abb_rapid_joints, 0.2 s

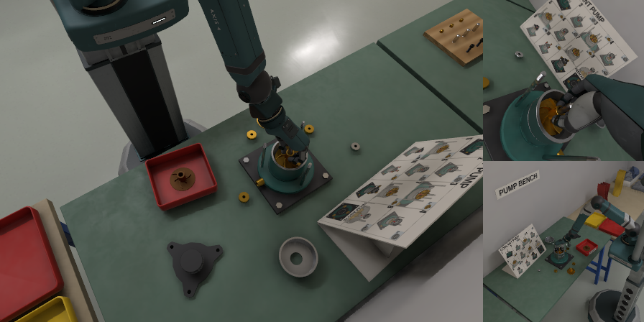R joints -27 50 107 -15 0, 561 268 110, 0 0 -100, 89 45 0, 13, tips 15 32 124, 21 62 125, 4 57 125. Torso joints 810. Base. Camera 841 -34 837, -39 22 -89, 48 88 0
MoveAbsJ [-26.6,50.3,107.3,-14.6,0.0], vmax, fine, tool0;
g_MoveTo 12.9;
Set_thumb [15.1,32.0,124.0];
Set_index [20.7,62.5,125.3];
Set_middle [3.9,57.4,124.6];
Set_torso [809.8];
Set_base [0.0,0.0,0.0];

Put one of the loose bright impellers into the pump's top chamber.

g_MoveTo 0.5;
Set_thumb [15.1,31.0,124.0];
Set_index [20.7,63.5,125.2];
Set_middle [3.9,58.4,124.6];
